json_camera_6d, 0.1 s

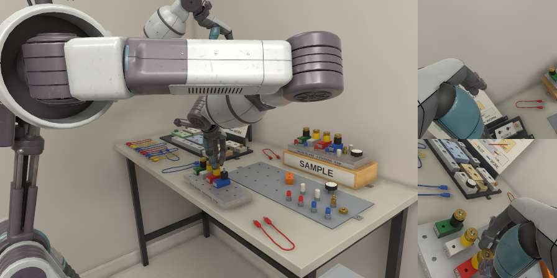R 27 88 1171, 8 95 32, 41 -32 86, 16, tips 20 39 153, 34 74 154, 8 76 155. L 54 -347 1306, 7 96 29, -78 23 -58, 119, tips 22 14 152, 30 -130 154, 6 -130 154. Camera 1372, -7 -96 -29
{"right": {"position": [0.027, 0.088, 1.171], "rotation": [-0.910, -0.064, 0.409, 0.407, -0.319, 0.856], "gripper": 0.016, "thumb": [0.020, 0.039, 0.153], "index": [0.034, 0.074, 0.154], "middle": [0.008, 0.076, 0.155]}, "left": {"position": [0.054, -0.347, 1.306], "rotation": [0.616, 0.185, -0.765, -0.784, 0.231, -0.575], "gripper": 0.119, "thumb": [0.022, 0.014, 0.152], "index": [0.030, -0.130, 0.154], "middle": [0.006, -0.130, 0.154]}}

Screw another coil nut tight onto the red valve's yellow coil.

{"right": {"position": [0.026, 0.088, 1.172], "rotation": [-0.638, -0.176, 0.750, 0.764, -0.273, 0.585], "gripper": 0.001, "thumb": [0.021, 0.045, 0.151], "index": [0.033, 0.070, 0.153], "middle": [0.009, 0.072, 0.153]}, "left": {"position": [0.053, -0.348, 1.306], "rotation": [0.616, 0.185, -0.766, -0.785, 0.232, -0.575], "gripper": 0.119, "thumb": [0.022, 0.014, 0.152], "index": [0.030, -0.130, 0.154], "middle": [0.006, -0.130, 0.154]}}
